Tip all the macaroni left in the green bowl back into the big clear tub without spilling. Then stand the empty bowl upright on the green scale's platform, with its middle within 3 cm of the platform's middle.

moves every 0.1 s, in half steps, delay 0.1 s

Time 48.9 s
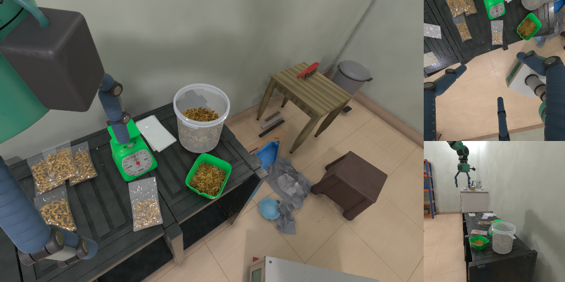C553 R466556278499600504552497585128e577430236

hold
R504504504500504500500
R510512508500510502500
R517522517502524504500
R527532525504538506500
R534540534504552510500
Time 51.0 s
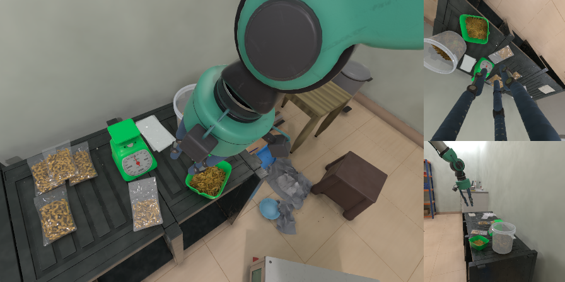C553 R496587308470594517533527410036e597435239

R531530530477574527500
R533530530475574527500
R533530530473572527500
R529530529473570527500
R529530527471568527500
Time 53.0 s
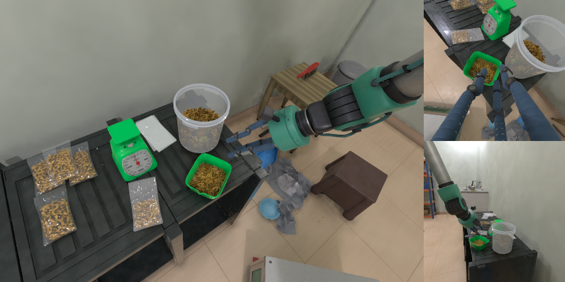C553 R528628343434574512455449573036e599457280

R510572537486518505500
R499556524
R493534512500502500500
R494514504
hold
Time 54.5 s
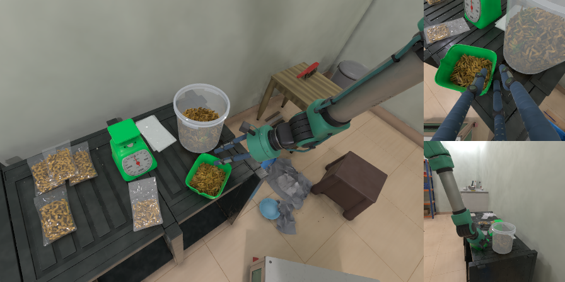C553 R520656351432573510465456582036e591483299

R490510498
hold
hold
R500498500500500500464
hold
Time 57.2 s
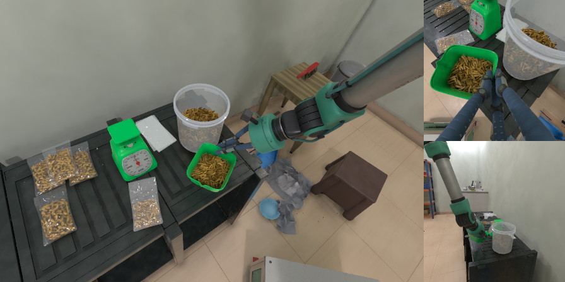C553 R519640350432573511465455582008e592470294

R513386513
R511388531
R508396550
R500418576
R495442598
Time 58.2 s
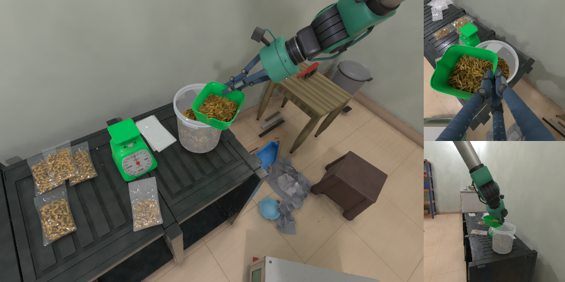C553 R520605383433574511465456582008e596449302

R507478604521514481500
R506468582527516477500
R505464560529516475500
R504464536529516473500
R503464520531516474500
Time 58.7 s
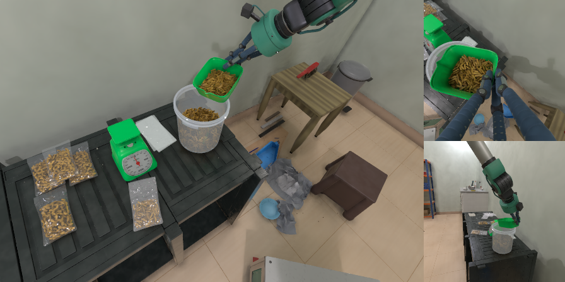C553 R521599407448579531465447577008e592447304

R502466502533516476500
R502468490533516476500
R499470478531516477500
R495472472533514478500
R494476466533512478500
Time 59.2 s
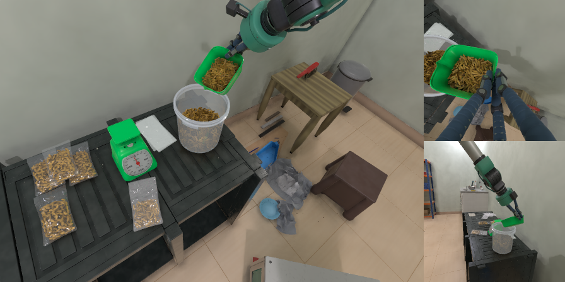C553 R521591408470576558462435566008e589446286

R490478463533510476500e483528435
R486480463533508476500e468514456
R482486463533508476500
R478488463535506476500
R476490465533504474500
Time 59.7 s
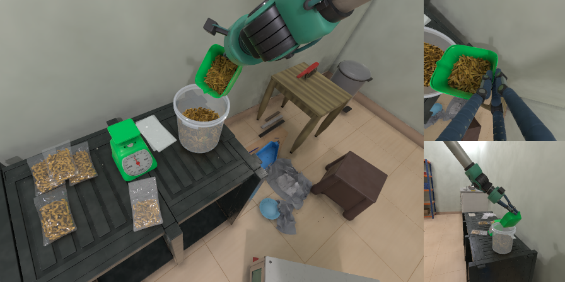C553 R518586400490560580453427549008e584452271

R474494465531502474500
R472498465529500471500
R468500464530500469500
R466500466530500469500
R466498466532500470500
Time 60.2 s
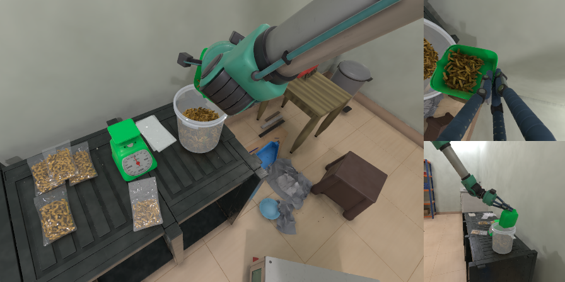C553 R511585392503537593436430530008e572461267

R466496466532500470500
R466498464529500471500
R464502462529500471500
R464506462530500469500
R464508462530498469500
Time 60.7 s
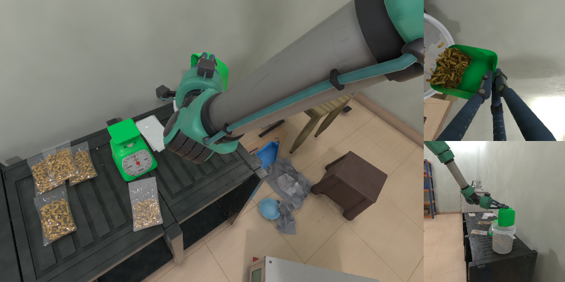C553 R503584384509514599421441515008e559474266

R466510464530498469500e448566505
R470512466530500469500
R469516470527500471500
R473514471525500475500
R483514479519498481500
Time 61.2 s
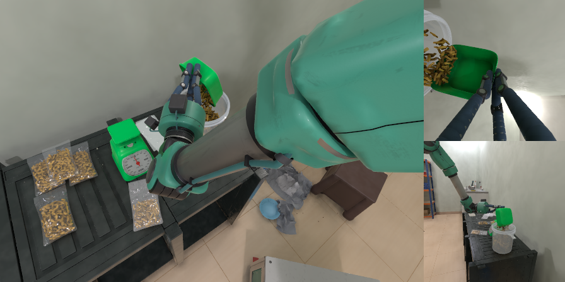C553 R493587374509484598407464502008e546491266

R489510487513498487500
R496502494
R498500498502500498500
hold
hold
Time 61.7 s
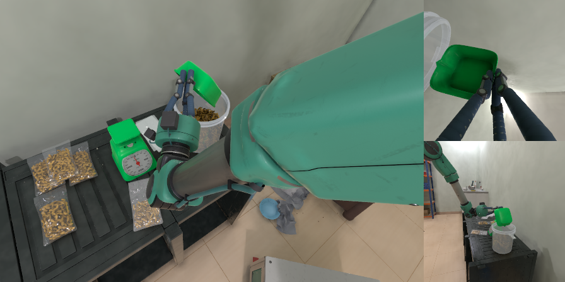C553 R490589371506473596404474499008e543499267

hold
hold
R502498502496500504500
R504494504492500510500
R506486508483500521500
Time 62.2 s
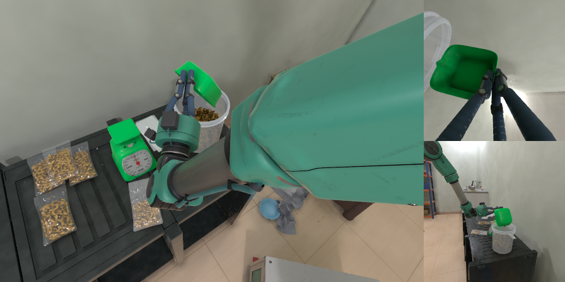C553 R491589371507474596404473499008e543499267

R507480512472500531500
R509474514466502536500
R509476514462502540500
R503480514462502542500
R497480512460502544500
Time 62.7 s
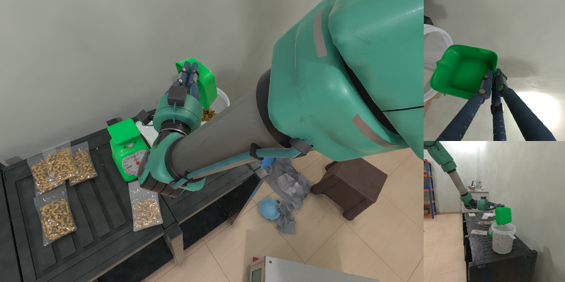C553 R492585374510495599412452506008e549481264

R492484510460502542500
R486490509460502542500
R480498507460502542500
R472502505460502544500
R468508500460500542500e534456502
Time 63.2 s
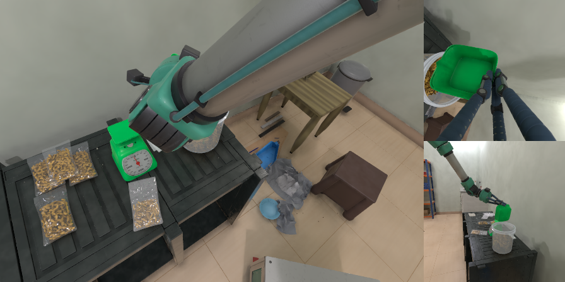C553 R490582377505535594438427530008e559462262

R462516500462500542500e532468506
R456524496462500542500e523478511
R450530494462500542500
R446538491460500544500
R444546491460500544500
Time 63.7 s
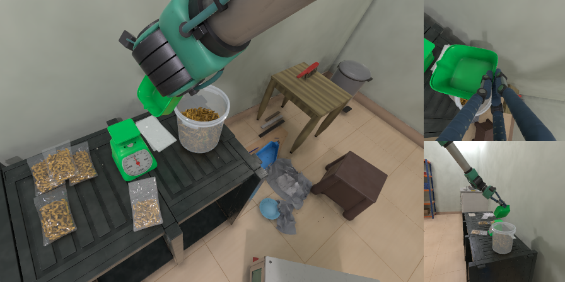C553 R479587376487562577468424556008e565454264

R440556489462500544500
R439562485462498544500
R439574479462498544500
R441580479462498544500
R449588481466500540500
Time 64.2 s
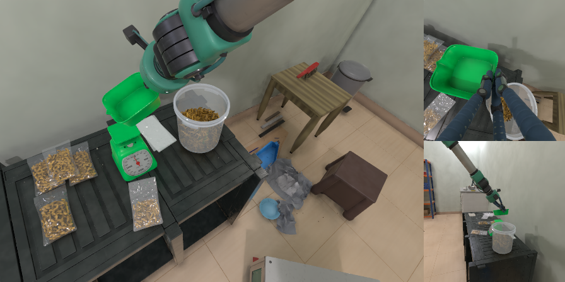C553 R464601373461575554495440580008e564459272

R461588488472500535500
R478568493483498521500
R490546496
R498522498
hold
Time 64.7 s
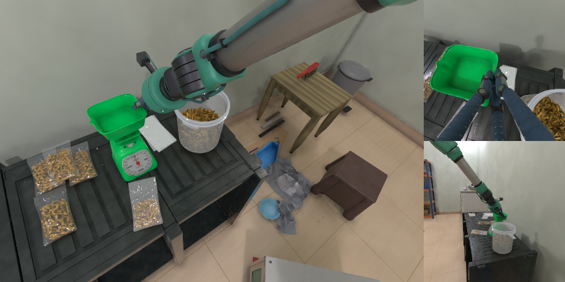C553 R455619370443573538507458591008e564477278

R500502500
hold
hold
R502506498
R502510498
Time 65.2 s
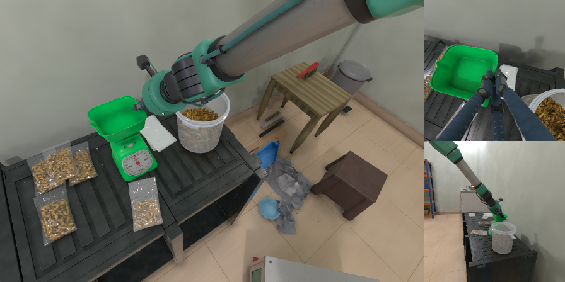C553 R455620370443573538507458590008e564478278

R504520498
R504526498
R504524498
R502514500500502502500
R504506498
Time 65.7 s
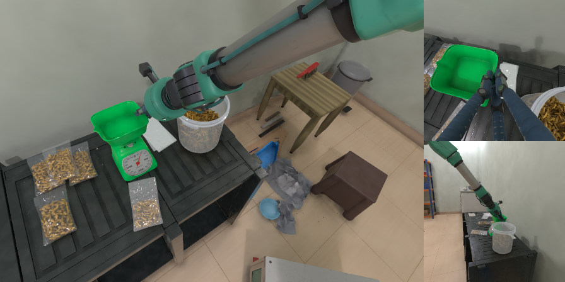C553 R455625369443573538507458590008e565483277

hold
hold
R502504498500500498532
hold
hold
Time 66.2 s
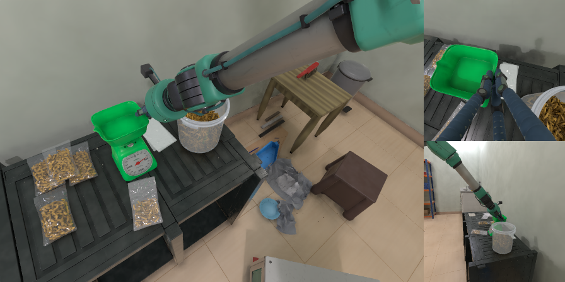C553 R456626369443572539508458590008e566485276

hold
hold
hold
hold
R504492496
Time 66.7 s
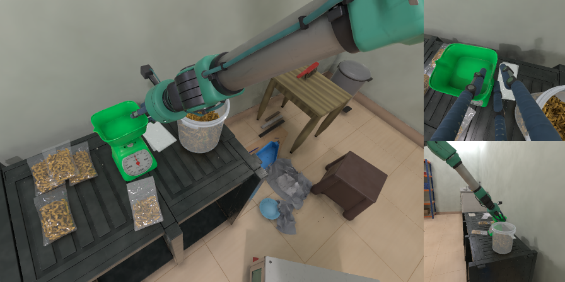C553 R456626369443573539508458590040e565485277

R510480492
R519464489
R525452487
R531438479
R535424476
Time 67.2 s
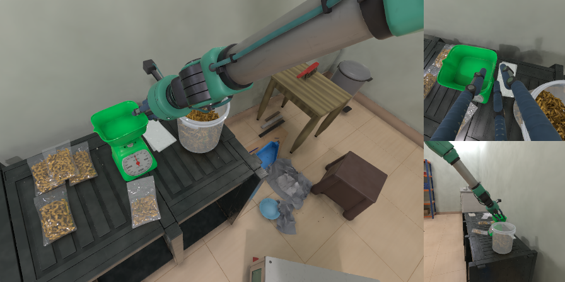C553 R459620367443573539508458590040e569479274

R537412474
R537410474
R533420476498498498500
R527430479
R519454485
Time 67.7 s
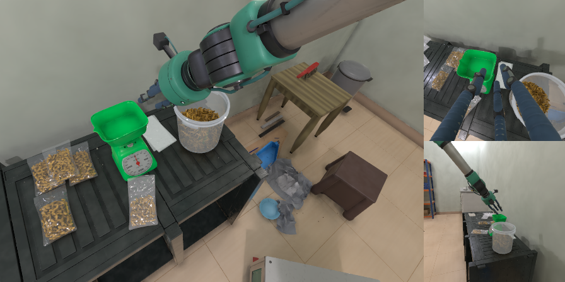C553 R468599361443572539508457590040e578459267

R513470489
R506486492
hold
hold
hold
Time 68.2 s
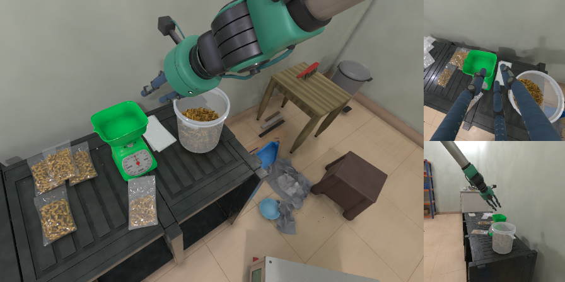C553 R472592358443573538507458590040e580451265

hold
R500500500
hold
hold
hold
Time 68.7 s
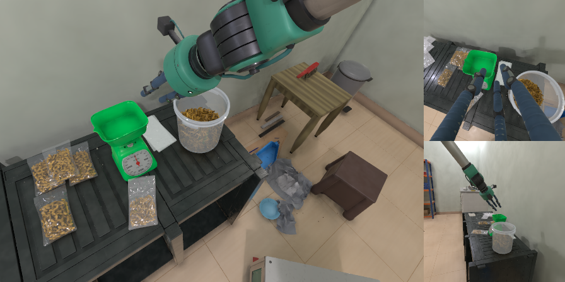C553 R471592358443573538507458590040e580450265

hold
hold
hold
hold
hold
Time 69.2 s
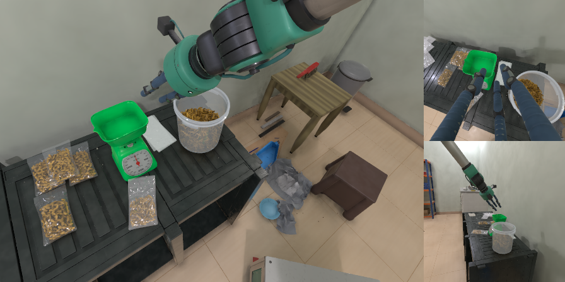C553 R471592358443573538507458590040e580450265

hold
hold
hold
hold
hold
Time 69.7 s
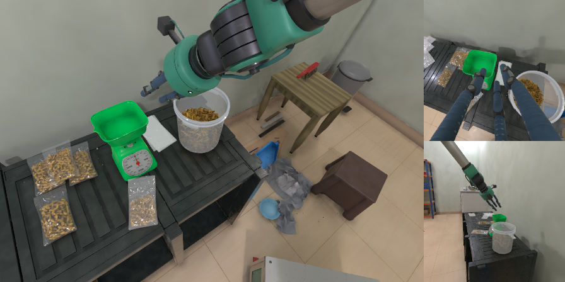C553 R471592358443573538507458590040e580450265

done
